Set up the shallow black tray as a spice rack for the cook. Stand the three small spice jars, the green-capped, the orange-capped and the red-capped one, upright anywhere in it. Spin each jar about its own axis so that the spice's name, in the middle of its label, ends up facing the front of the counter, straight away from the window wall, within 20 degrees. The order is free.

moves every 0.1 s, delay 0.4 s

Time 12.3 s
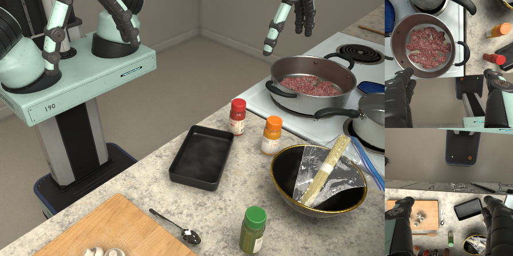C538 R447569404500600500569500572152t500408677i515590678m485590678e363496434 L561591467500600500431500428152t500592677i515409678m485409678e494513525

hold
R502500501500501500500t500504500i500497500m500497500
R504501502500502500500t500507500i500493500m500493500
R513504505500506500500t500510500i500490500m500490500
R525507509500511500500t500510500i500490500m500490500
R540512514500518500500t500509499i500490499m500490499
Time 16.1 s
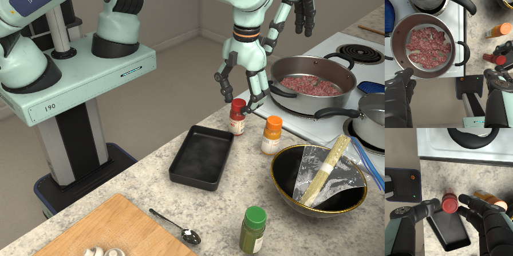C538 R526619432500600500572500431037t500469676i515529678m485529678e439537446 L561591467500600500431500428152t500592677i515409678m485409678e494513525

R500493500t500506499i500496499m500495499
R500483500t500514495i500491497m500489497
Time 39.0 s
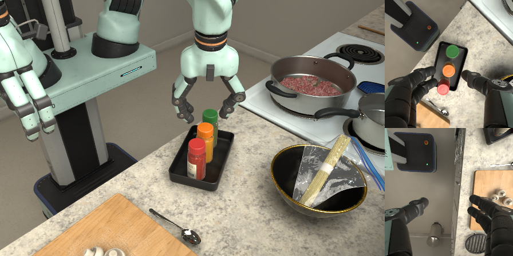C538 R417590378500600500571500429091t500442676i515556678m485556678e350497432 L502601404499599514600500501063t500544676i515458678m485458678e481536480

L475501527
L481506521
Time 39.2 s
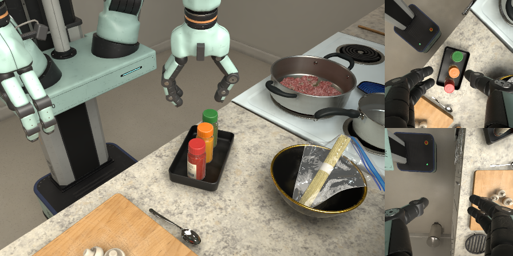C538 R416590378500600500571500429091t500442676i515556678m485556678e350497431 L496594410500599514600500501077t500550676i515451678m485451678e480526488

L489508512i500499500
L495507504
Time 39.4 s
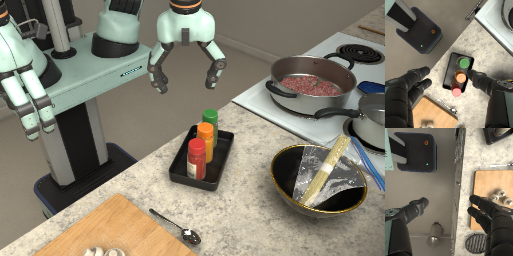C538 R416590378500600500571500429091t500442676i515556678m485556678e350497432 L489593416500599514600500501089t500556676i515445678m485445678e480520495

L500504500
hold
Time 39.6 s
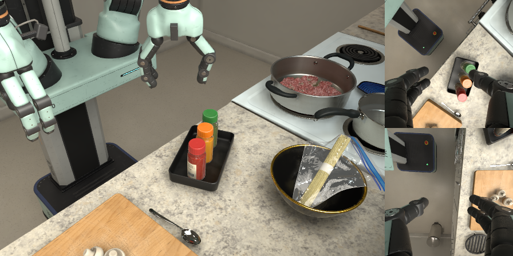C538 R417590378500600500571500429091t500442676i515556678m485556678e350497431 L486594420500599514600500501091t500557676i515444678m485444678e480518498

L500500500
hold
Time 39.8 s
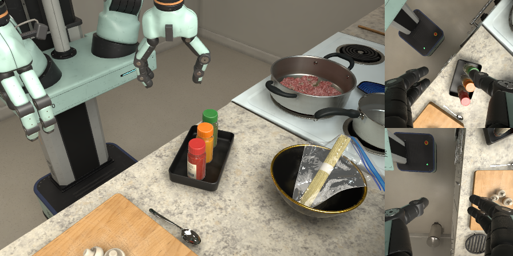C538 R416590378500600500571500429091t500442676i515556678m485556678e350497432 L484596422500599514600500501091t500558676i515444678m485444678e481516500

hold
hold
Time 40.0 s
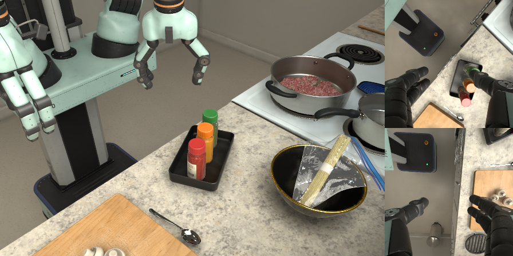C538 R417590378500600500571500429091t500442676i515556678m485556678e350497432 L484596422500599514600500501091t500558676i515444678m485444678e481516500

hold
hold
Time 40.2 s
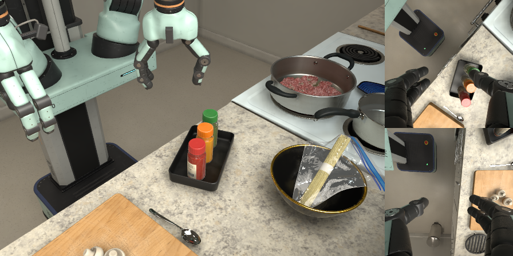C538 R417590378500600500571500429091t500442676i515556678m485556678e350497432 L484596422500599514600500501091t500558676i515444678m485444678e481516500

hold
hold
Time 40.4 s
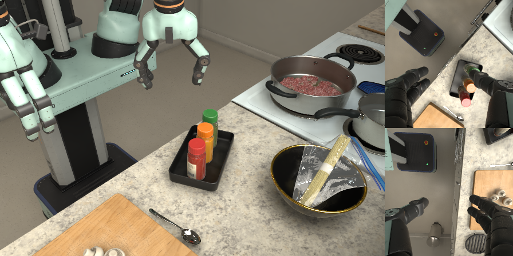C538 R417590378500600500571500429091t500442676i515556678m485556678e350497432 L484596422500599514600500501091t500558676i515444678m485444678e481516500

hold
hold
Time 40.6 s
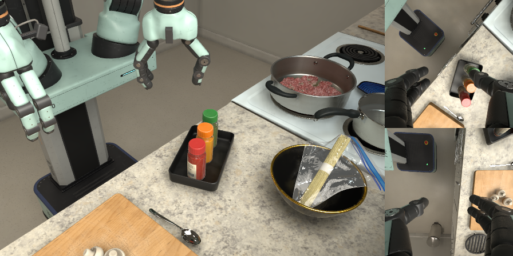C538 R416590378500600500571500429091t500442676i515556678m485556678e350497432 L484596422500599514600500501091t500558676i515444678m485444678e481516500

hold
hold
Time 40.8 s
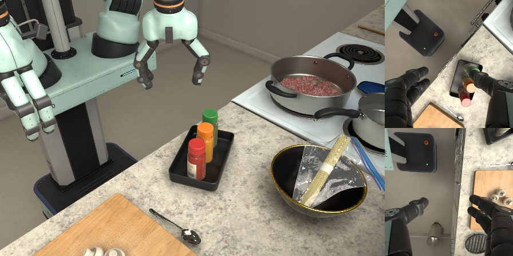C538 R416590378500600500571500429091t500442676i515556678m485556678e350497432 L484596422500599514600500501091t500558676i515444678m485444678e481516500

done
